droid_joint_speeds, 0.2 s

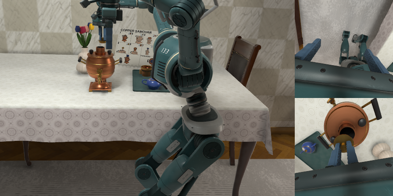R joints -11 129 1 78 -50 88 -79, 401 -531 1095, -1 0 -100, 94 -33 -1, 15. L joints -13 143 46 95 145 -101 40, 352 224 1230, 0 0 -100, 0 -100 0, 110. Torso joints 342. Base. Camera 335 1353 1466, -11 -92 -37, -99 10 5

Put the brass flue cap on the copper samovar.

[-0.25, 0.04, 0.12, -0.08, 0.05, -0.11, 0.02, 0.91, 0.00, 0.00, 0.00, 0.00, 0.00, 0.00, 0.00, 0.00, 0.000, 0.000, 0.000, 0.00]
